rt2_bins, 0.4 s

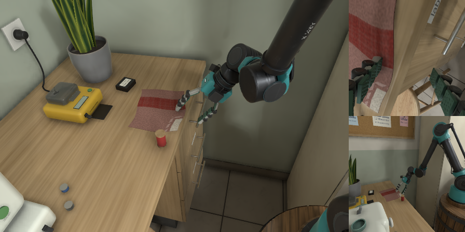R 612 -418 749, 60 8 -80, -79 -11 -60, 78. Camera 446 193 1343, 25 -68 -69, -96 -28 -7

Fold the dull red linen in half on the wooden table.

0 113 126 124 131 105 128 85
